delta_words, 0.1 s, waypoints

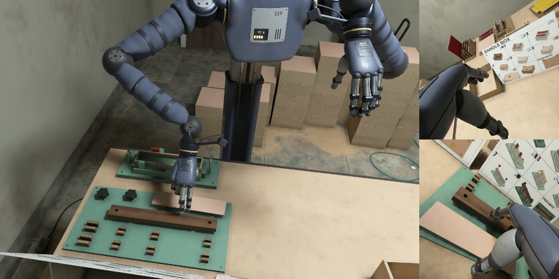R -38 849 720, 0 100 -2, -17 -2 -99, 93, tips 15 -7 124, 23 99 126, 6 102 125, -10 40 66, -22 39 60. L 338 439 683, 0 100 0, -14 0 99, 96, tips 15 12 123, 21 -106 124, 4 -106 125, -13 -107 122, -28 -104 102. Base. Camera 902, 2 65 76, 100 -3 0

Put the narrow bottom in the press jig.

R right 1 down 6 tipaway 0 close 18t500511500i500491499m500488500r500500500l500499500 L right 0 B500500500
